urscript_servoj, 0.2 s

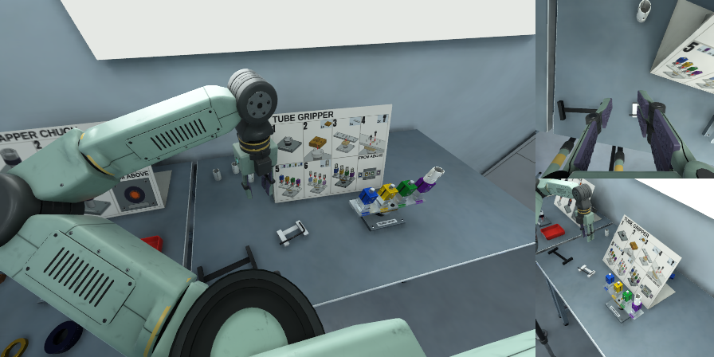R joints -60 104 63 132 61 100 -93, 532 -54 165, 0 0 -100, 26 -97 0, 40. Torso joints 612. Base. Head -12 48. Camera 233 -16 540, 66 -14 -74, -21 -98 0
servoj([-1.0439, 1.8089, 1.0987, 2.2960, 1.0695, 1.7452, -1.6146])
rq_move(170)
set_torso([0.612])
set_base([0.000, 0.000, 0.0000])
set_head([-0.2111, 0.8370])

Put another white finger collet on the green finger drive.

servoj([-1.0862, 1.8419, 1.1787, 2.2366, 1.1141, 1.7023, -1.5194])
set_torso([0.609])
set_head([-0.2122, 0.8365])
